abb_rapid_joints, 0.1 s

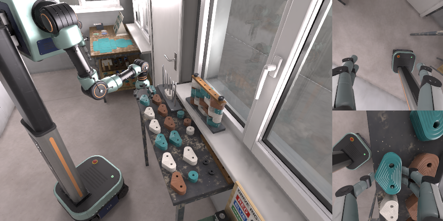R joints 3 5 92 5 -95 33, 437 -269 39, 0 0 -100, 84 -54 0, 52, tips 0 -35 145, 12 34 147, -12 34 146. L joints 5 23 112 25 -115 99, 424 327 176, 0 0 -100, 0 -100 0, 126, tips 0 75 145, 12 -74 147, -12 -74 147. Torso joints 943. Base. Camera -295 -1039 782, 61 49 -62, 62 -78 0
T_ROB_R: MoveAbsJ [3.1,5.2,92.1,5.2,-95.0,32.6], vmax, fine, tool0;
T_ROB_R: g_MoveTo 52.1;
T_ROB_R: Set_thumb [0.0,-34.7,145.2];
T_ROB_R: Set_index [11.5,34.5,146.6];
T_ROB_R: Set_middle [-11.5,34.5,146.4];
T_ROB_L: MoveAbsJ [5.2,22.8,111.9,25.3,-115.2,99.2], vmax, fine, tool0;
T_ROB_L: g_MoveTo 126.1;
T_ROB_L: Set_thumb [0.0,75.1,145.4];
T_ROB_L: Set_index [11.5,-74.1,146.5];
T_ROB_L: Set_middle [-11.5,-74.1,146.5];
Set_torso [943.3];
Set_base [0.0,0.0,0.0];

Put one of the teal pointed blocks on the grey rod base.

T_ROB_R: MoveAbsJ [3.5,5.7,97.2,5.4,-100.1,33.1], vmax, fine, tool0;
T_ROB_R: g_MoveTo 37.6;
T_ROB_R: Set_thumb [0.0,-11.9,139.2];
T_ROB_R: Set_index [11.5,15.6,142.6];
T_ROB_R: Set_middle [-11.5,16.6,142.5];
T_ROB_L: MoveAbsJ [5.1,22.9,112.0,25.4,-115.1,99.3], vmax, fine, tool0;
Set_base [0.0,0.1,0.0];
